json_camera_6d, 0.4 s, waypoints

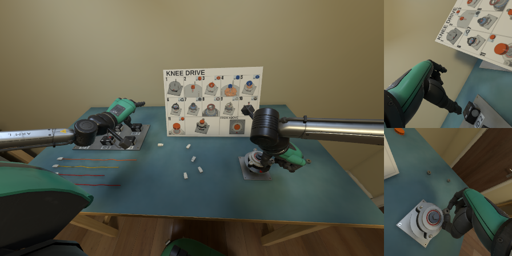R 262 119 418, 5 74 67, 99 -13 8, 4, tips 17 33 106, 19 59 108, 7 45 63, -10 43 56, -22 42 51. L -238 -62 554, -3 4 100, -48 88 -5, 69, tips 15 12 123, 15 -101 125, 7 -43 75, -10 -40 66, -21 -39 60. Base. Head 22 36. Camera 450, -5 -73 -68
{"right": {"position": [0.262, 0.119, 0.418], "rotation": [-0.146, -0.656, 0.741, 0.988, -0.133, 0.077], "gripper": 0.004, "thumb": [0.017, 0.033, 0.106], "index": [0.019, 0.059, 0.108], "middle": [0.007, 0.045, 0.063], "ring": [-0.010, 0.043, 0.056], "little": [-0.022, 0.042, 0.051]}, "left": {"position": [-0.238, -0.062, 0.554], "rotation": [0.877, 0.480, 0.009, -0.479, 0.877, -0.051], "gripper": 0.069, "thumb": [0.015, 0.012, 0.123], "index": [0.015, -0.101, 0.125], "middle": [0.007, -0.043, 0.075], "ring": [-0.010, -0.040, 0.066], "little": [-0.021, -0.039, 0.060]}, "base": [0.000, 0.000, 0.000], "head": [0.384, 0.627]}

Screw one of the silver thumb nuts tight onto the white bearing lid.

{"right": {"position": [0.265, 0.115, 0.423], "rotation": [-0.505, -0.560, 0.657, 0.861, -0.372, 0.346], "gripper": 0.006, "thumb": [0.017, 0.031, 0.106], "index": [0.018, 0.061, 0.108], "middle": [0.007, 0.045, 0.063], "ring": [-0.010, 0.043, 0.056], "little": [-0.021, 0.041, 0.052]}, "left": {"position": [-0.238, -0.062, 0.555], "rotation": [0.877, 0.480, 0.009, -0.479, 0.877, -0.051], "gripper": 0.070, "thumb": [0.015, 0.012, 0.123], "index": [0.015, -0.105, 0.124], "middle": [0.007, -0.043, 0.075], "ring": [-0.010, -0.040, 0.066], "little": [-0.021, -0.039, 0.060]}, "base": [0.000, 0.000, 0.000], "head": [0.383, 0.627]}
